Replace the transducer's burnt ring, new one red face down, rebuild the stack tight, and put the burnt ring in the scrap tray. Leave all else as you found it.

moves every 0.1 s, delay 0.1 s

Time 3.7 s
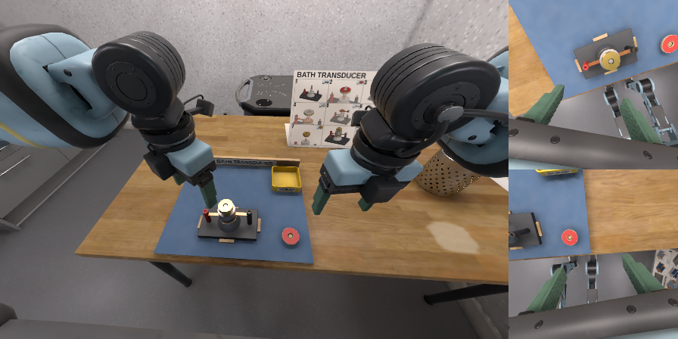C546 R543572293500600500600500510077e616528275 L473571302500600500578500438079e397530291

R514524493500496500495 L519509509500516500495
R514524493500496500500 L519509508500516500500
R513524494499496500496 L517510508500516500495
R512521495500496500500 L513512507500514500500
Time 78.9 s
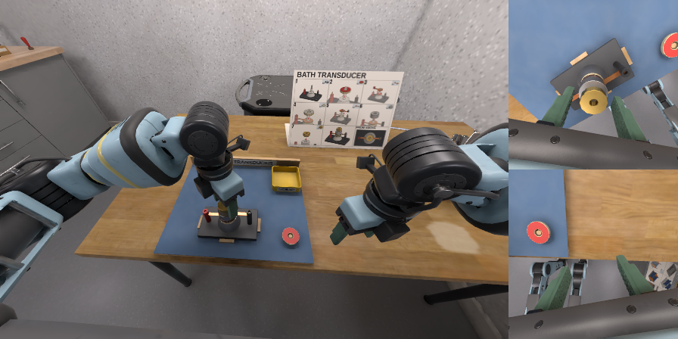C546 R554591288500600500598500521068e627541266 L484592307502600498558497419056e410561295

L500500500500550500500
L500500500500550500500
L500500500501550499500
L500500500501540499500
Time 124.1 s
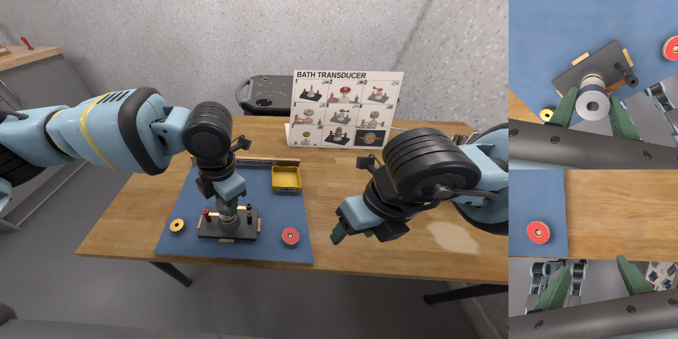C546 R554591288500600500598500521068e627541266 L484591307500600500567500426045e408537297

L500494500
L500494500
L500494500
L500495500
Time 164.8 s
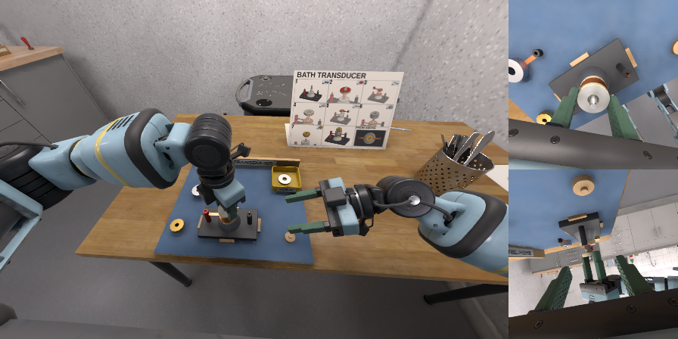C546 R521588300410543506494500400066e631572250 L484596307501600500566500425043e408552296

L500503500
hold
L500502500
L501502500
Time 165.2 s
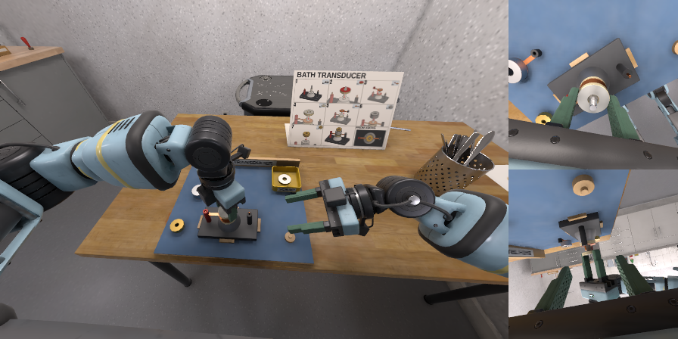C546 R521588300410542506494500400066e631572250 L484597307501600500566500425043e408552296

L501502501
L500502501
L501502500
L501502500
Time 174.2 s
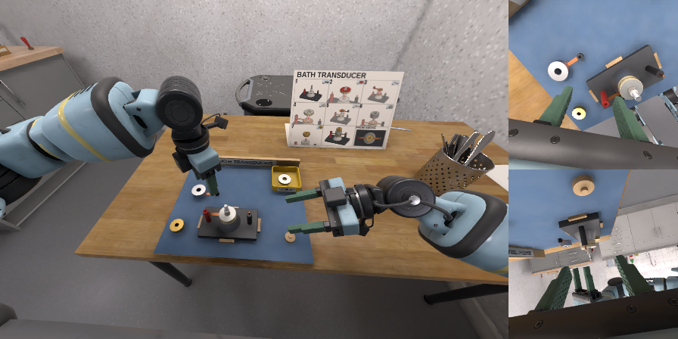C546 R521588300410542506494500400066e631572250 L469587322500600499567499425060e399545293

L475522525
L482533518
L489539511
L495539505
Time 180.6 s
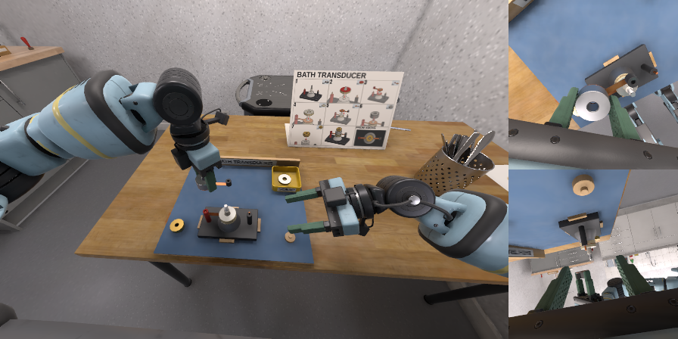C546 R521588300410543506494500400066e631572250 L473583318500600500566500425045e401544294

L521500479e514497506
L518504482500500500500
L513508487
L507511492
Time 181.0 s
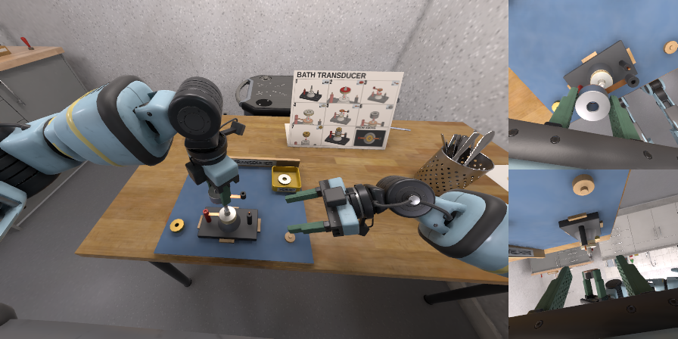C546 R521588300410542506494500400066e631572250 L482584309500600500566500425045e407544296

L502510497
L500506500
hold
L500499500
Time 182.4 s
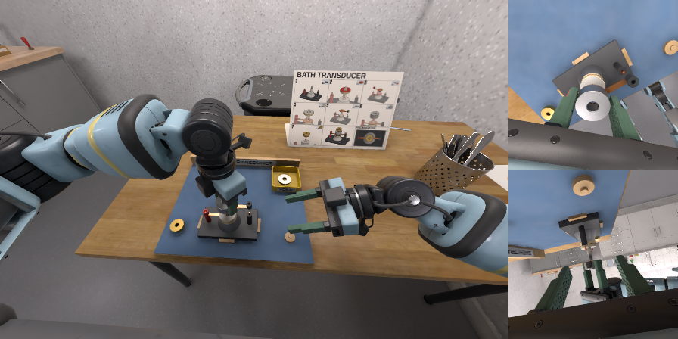C546 R521588300410542506494500400066e631572250 L484591307500600500566500425045e409548297

L500505500
L500505500
L500504500
L500504500
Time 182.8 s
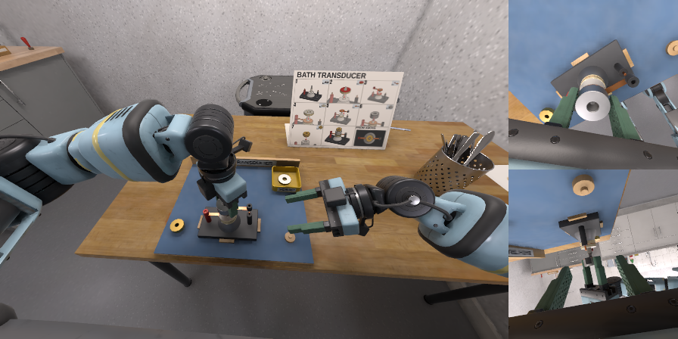C546 R521588300410542506494500400066e631572250 L484593307500600500566500425045e409549297

L500503500
L500502500
L500502500
hold
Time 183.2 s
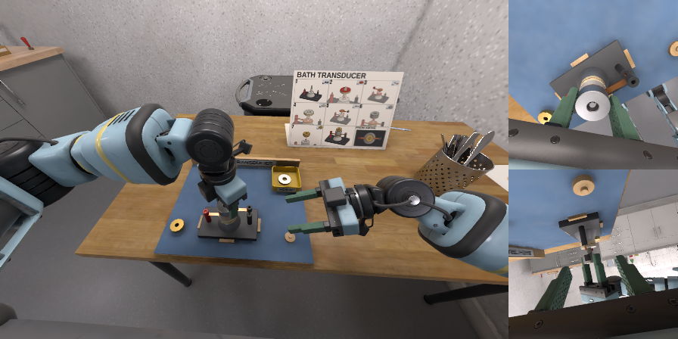C546 R521588300410542506494500400066e631572250 L484595307500600500566500425045e409550297

L500500499
hold
hold
hold
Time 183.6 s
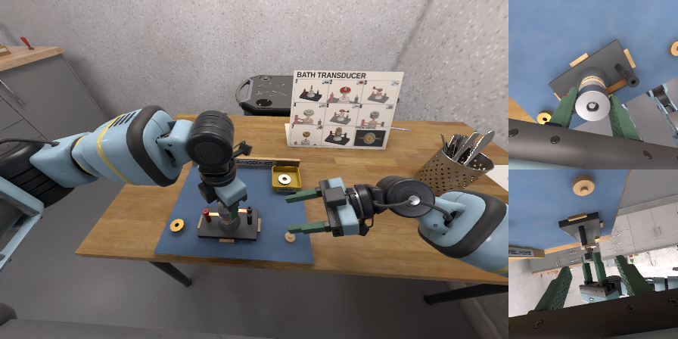C546 R521588300410542506494500400066e631572250 L484595307500600500566500425045e409551297

hold
L500500501500499500500
hold
L500501500
hold
L500501500
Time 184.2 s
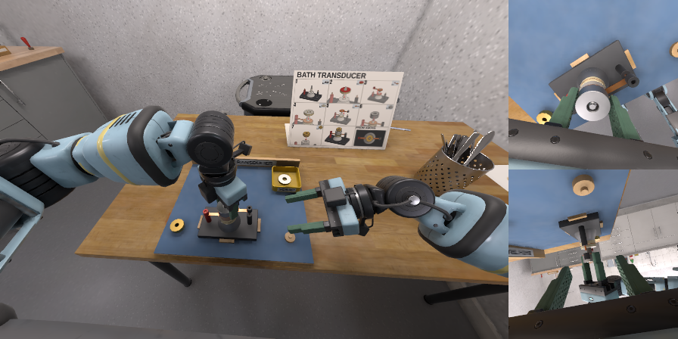C546 R521588300410542506494500400066e631572250 L484596307500600500567500426045e409551297

L500501500
L500501500
L500502500
L500502500
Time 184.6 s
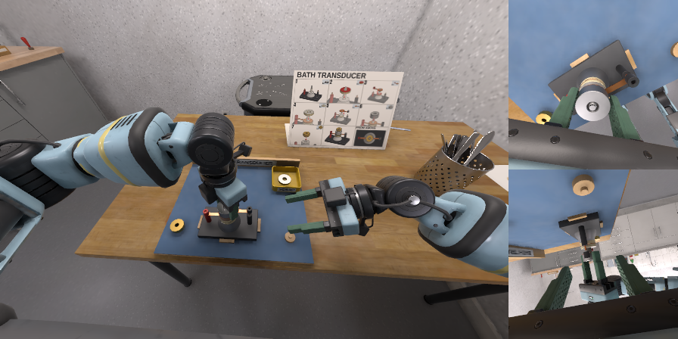C546 R521588300410542506494500400066e631572250 L484596307500600500567500426045e409551297

L500502500
L500503500
L500503499
L500503500
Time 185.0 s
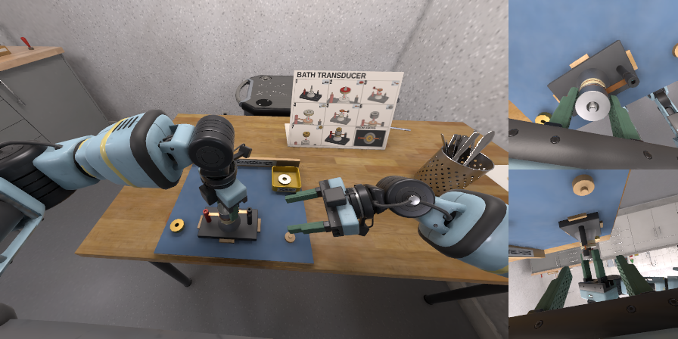C546 R521588300410542506494500400066e631572250 L484598307500600500567500426045e409552296

L500503500
L500503500
L500503500
L500502500
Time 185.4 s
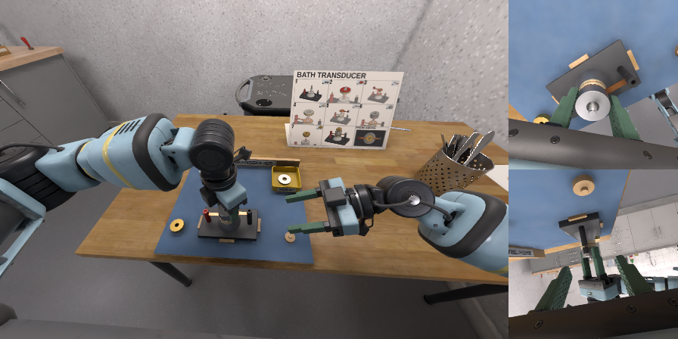C546 R521588300410542506494500400066e631572250 L484599307500600500567500426045e408553296

L500502500
L500503500
L500499500
hold
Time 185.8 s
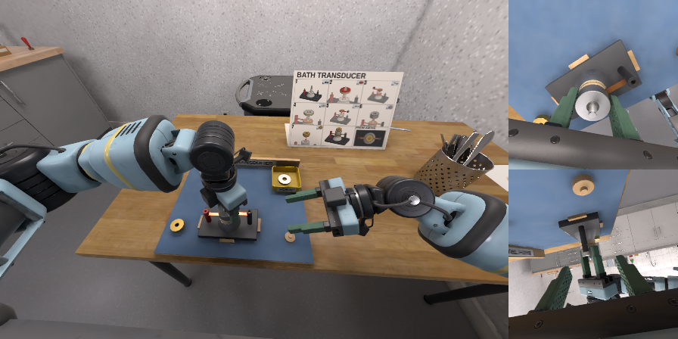C546 R521588300410542506494500400066e631572250 L484600307500600500567500426045e409553296

hold
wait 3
L500500500
L500501500500500500514
L500501500500500500513
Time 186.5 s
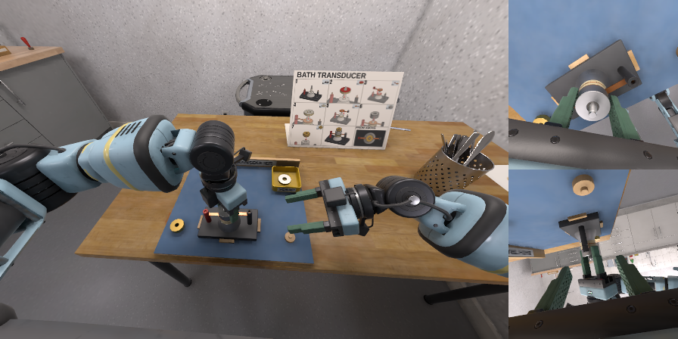C546 R521588300410542506494500400066e631572250 L484600307500600500567500426045e408553296

hold
hold
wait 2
L500491500
L500481500
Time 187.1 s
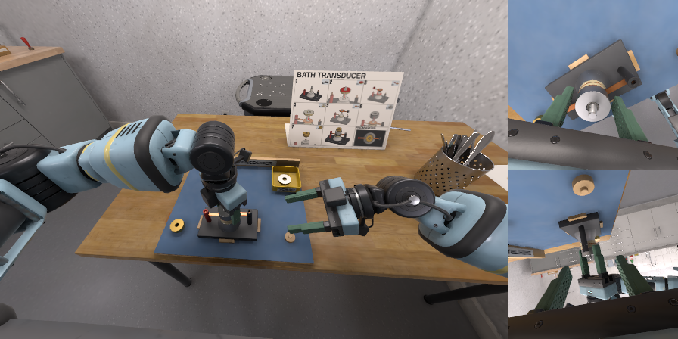C546 R521588300410542506494500400066e631572250 L484600307500600500567500426058e408553296

L499471500
L497467499
L492474499500494500500
L486487499500487500500e485485495
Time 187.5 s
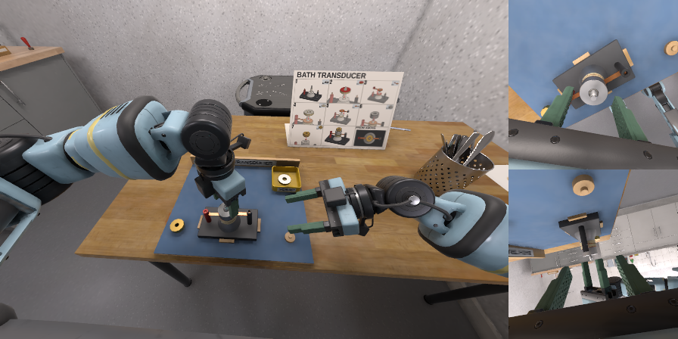C546 R521588300410542506494500400066e631572250 L484589307500600500567500426058e409548297

L482496499500484500500e482483493
L480499499500483500500e479489491
L479501498499483500500
L479501499499482500500
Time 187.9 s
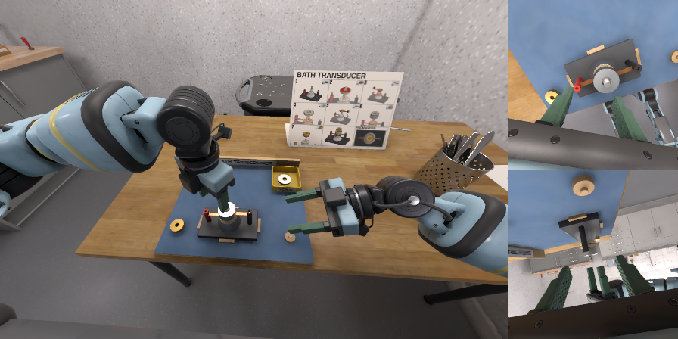C546 R521588300410542506494500400066e631572250 L477586307500600500582500442058e401542294

L479502498500482500500
L479501498500483500500
L479501499500483500500
L478501499500482500500
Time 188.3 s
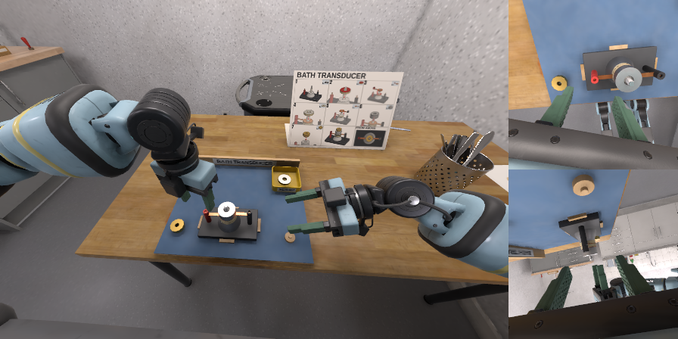C546 R521588300410542506494500400066e631572250 L467586306500600500594500466058e393543289

L478502499500483500500
L479502498500483500500
L481503498500482500500
L482506498500482500500
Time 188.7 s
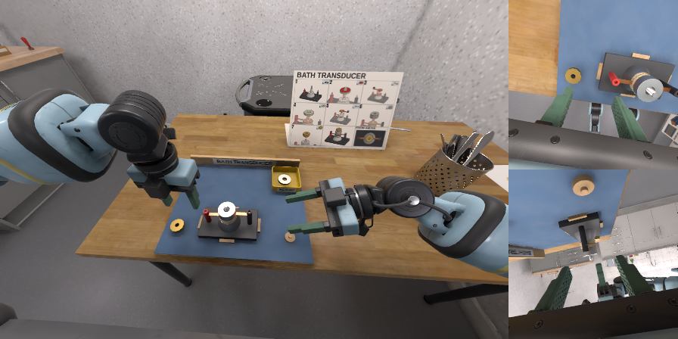C546 R521588300410542506494500400066e631572250 L458587305501600500600499492058e385544283

L482515498500483501500e486503487
L482526498500484501496e486507486
L486536498500486500500e488513487
L491542498500489500500
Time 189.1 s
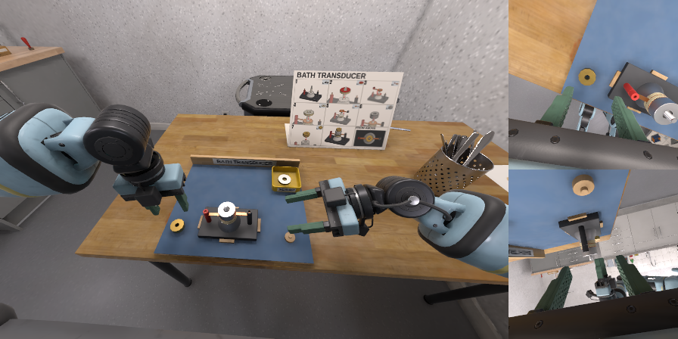C546 R521588300410542506494500400066e631572250 L450593305500600500598500518054e378546277

L496539499500494500500
L498533500500498500497
L499526500
L500518500
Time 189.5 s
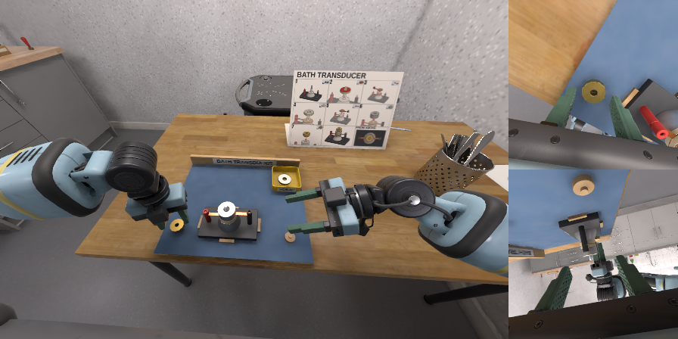C546 R521588300410542506494500400066e631572250 L448610304500600500596500529051e376553274

L500509500
hold
hold
L500500500500500500493
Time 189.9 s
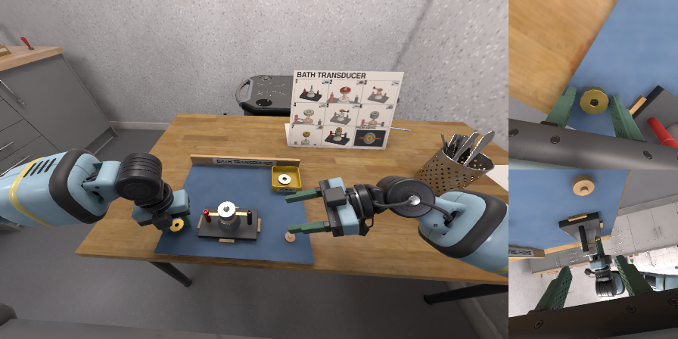C546 R521588300410543506494500400066e631572250 L447615304500600500596500529051e377555274

hold
L500500500500500500493
hold
L500500499500500500493
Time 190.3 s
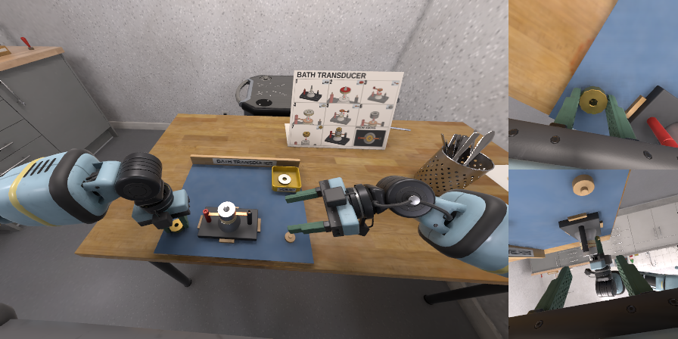C546 R521588300410542506494500400066e631572250 L447615304500600500596500529037e377555274

hold
hold
L500500500
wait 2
L500492500
L500483500
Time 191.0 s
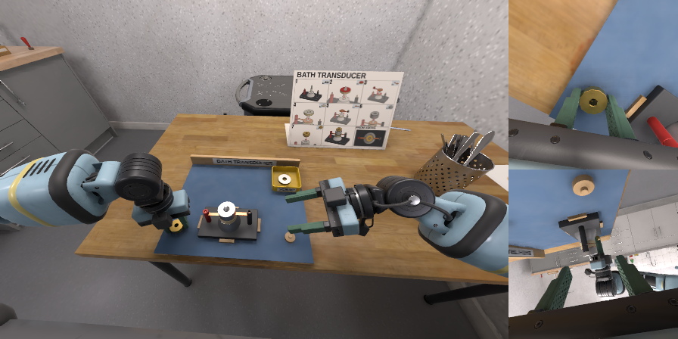C546 R521588300410542506494500400066e631572250 L447615304500600500596500529037e377555274

L501472501
L502464501500499500500e499482503
L504459501500495500500
L507459501499491500500
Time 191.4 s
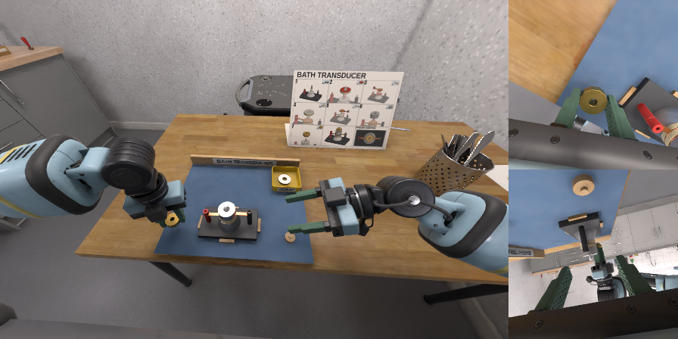C546 R521588300410542506494500400066e631572250 L448604304500600500596500529037e376550275

L511462501499488500500
L515467502500486500500
L519478503500485500500
L522489502500484500500
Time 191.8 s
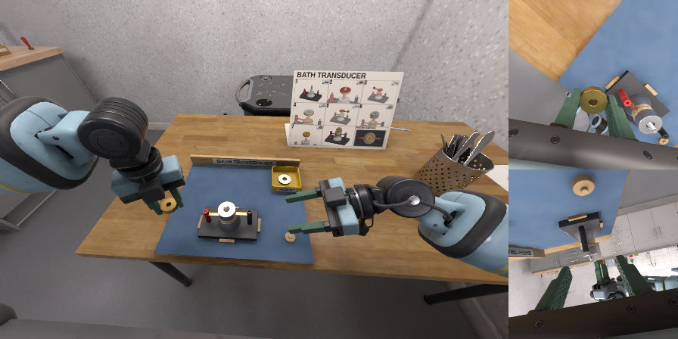C546 R521588300410542506494500400066e631572250 L452587305500600500589500545037e380544279

L524496502500484500500
L526498502500484500500e520496516
L526500502500484500500e520496515
L526500502501484500500e521496514
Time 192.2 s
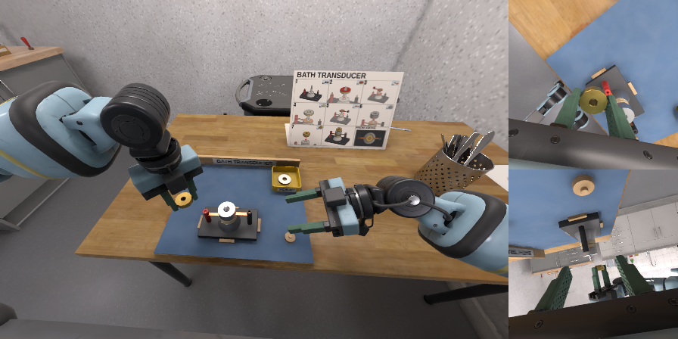C546 R521588300410543506494500400066e631572250 L463584306500600500576500565037e389542287

L526500502501484500500
L526499502500484499500
L526500501500484499500
L524499501500484500500
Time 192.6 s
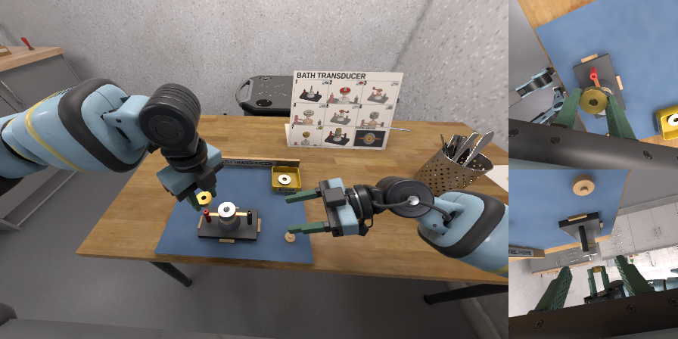C546 R521589300410542506494500400066e631572250 L474585307500600500558500582037e399541293

L520500501500486500500
L515503501500489500500
L509508501500494500500
L505511501
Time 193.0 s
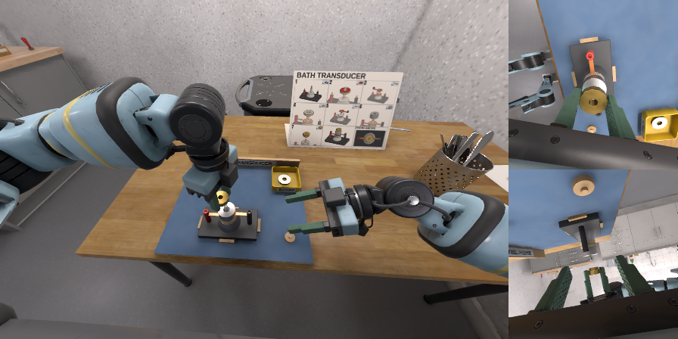C546 R521589300410542506494500400066e631572250 L483585307500600500539500592037e407541297

L502508500
hold
hold
hold
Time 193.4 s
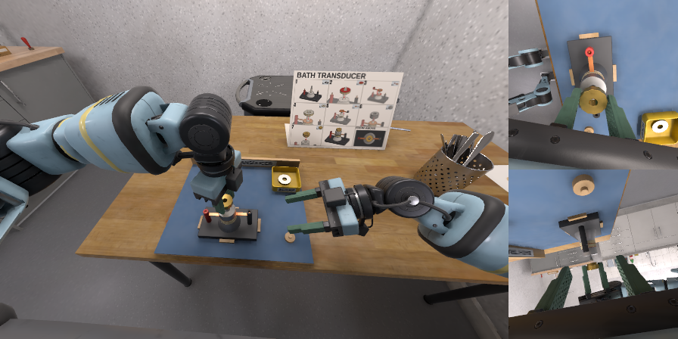C546 R521589300410542506494500400066e631572250 L484589307500600500538500593037e408543297

Le499492500
Le498481499
Le500477499
Le499475498
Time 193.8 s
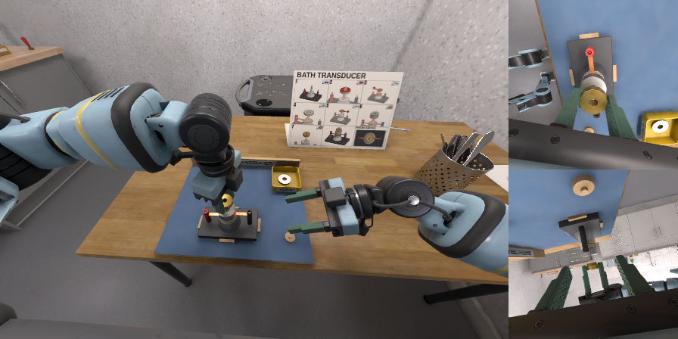C546 R521588300410542506494500400066e631572250 L484588307500600500538500592037e408539297

L500500500e501476498
Le500483499
hold
hold
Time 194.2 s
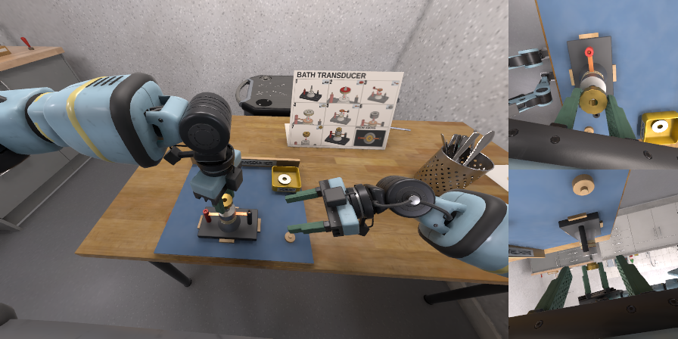C546 R521588300410542506494500400066e631572250 L484588307500600500538500592037e408530296

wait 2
L499501500
L499502500
L500502500
L500502500
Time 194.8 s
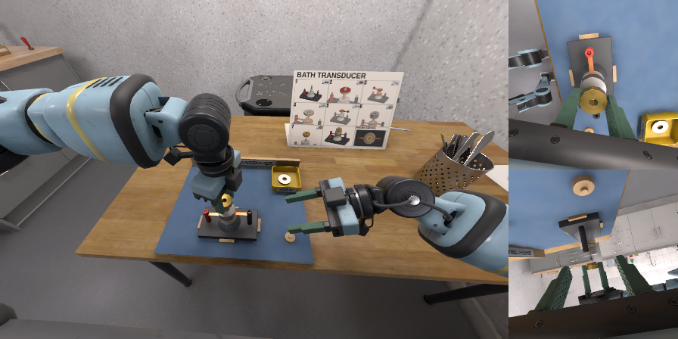C546 R521588300410542506494500400066e631572250 L484589307500600500538500592037e408530296

hold
L500502499
hold
L500502500
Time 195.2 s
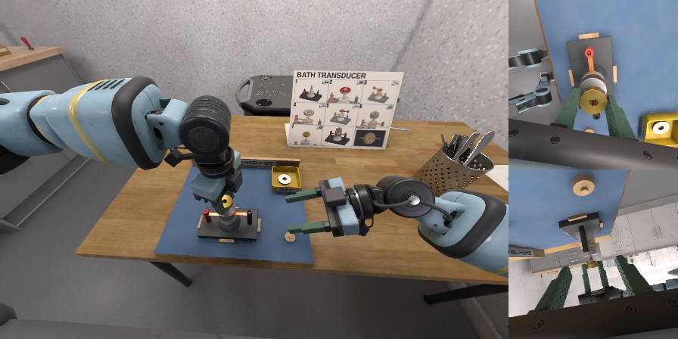C546 R521588300410542506494500400066e631572250 L484590307500600500538500592037e408530296

L500502500
L500502500
L500502500
L500502500
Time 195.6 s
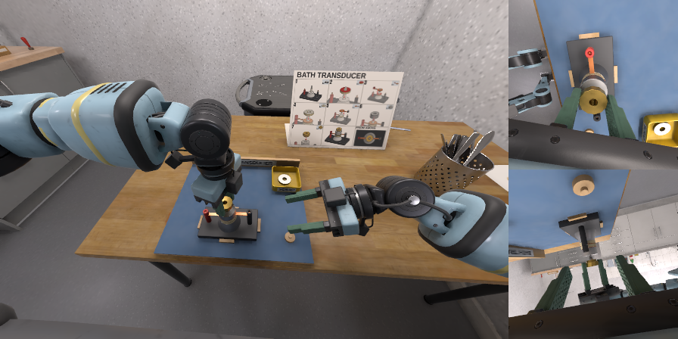C546 R521588300410542506494500400066e631572250 L484591307500600500538500592037e408531296

L500502500
L500502500
L500502500
L500502500
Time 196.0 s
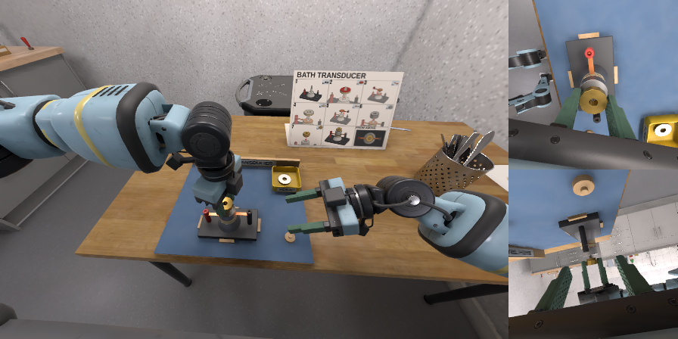C546 R521588300410542506494500400066e631572250 L484592307500600500538500592037e408532296

hold
L500501500
L500502500
L500503500
L500500500
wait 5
L500500500500511500500
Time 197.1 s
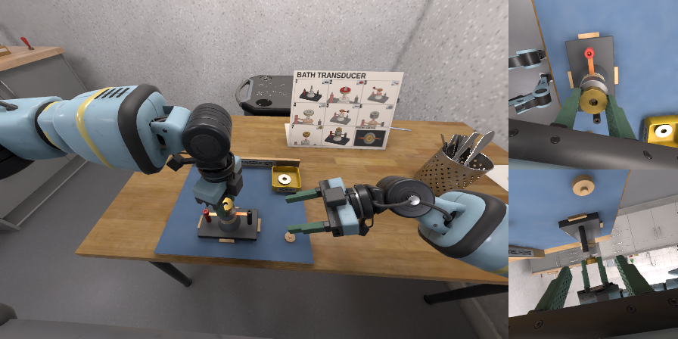C546 R521588300410542506494500400066e631572250 L484592307500600500538500592037e408532296

L500500500500524500500
L500500500500538500500
L500501500500548500500e499502500
L500501500500552500500
